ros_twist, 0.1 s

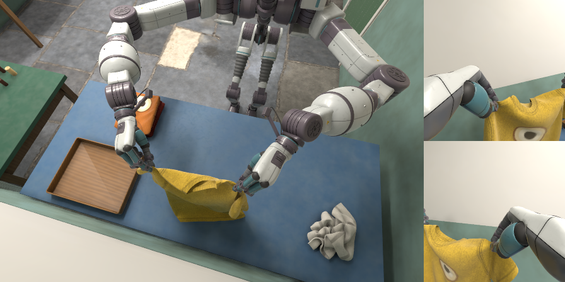R 981 -245 391, 43 61 -67, 85 -3 53, 0, tips 21 51 152, 25 69 153, 9 55 79. L 979 46 418, 45 -50 -74, -85 2 -53, 0, tips 19 -50 151, 25 -66 154, 9 -56 78. Base. Camera 1121 14 1053, -38 -12 -92, -25 97 -2

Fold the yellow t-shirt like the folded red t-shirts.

right_twist: {linear: {x: -0.110, y: -0.010, z: -0.047}, angular: {x: 0.00, y: 0.00, z: 0.00}}
right_gripper: {position: 0.000}
right_thumb: {thumb_x: 0.000, thumb_y: 0.000, thumb_z: 0.000}
right_index: {index_x: 0.000, index_y: 0.000, index_z: 0.000}
right_middle: {middle_x: 0.000, middle_y: 0.000, middle_z: 0.000}
left_twist: {linear: {x: -0.115, y: -0.010, z: -0.055}, angular: {x: 0.00, y: 0.00, z: 0.00}}
left_gripper: {position: 0.000}
left_thumb: {thumb_x: 0.000, thumb_y: 0.000, thumb_z: 0.000}
left_index: {index_x: 0.000, index_y: 0.000, index_z: 0.000}
left_middle: {middle_x: 0.000, middle_y: 0.000, middle_z: 0.000}
cmd_vel: {linear: {x: 0.000, y: 0.000}, angular: {z: 0.00}}
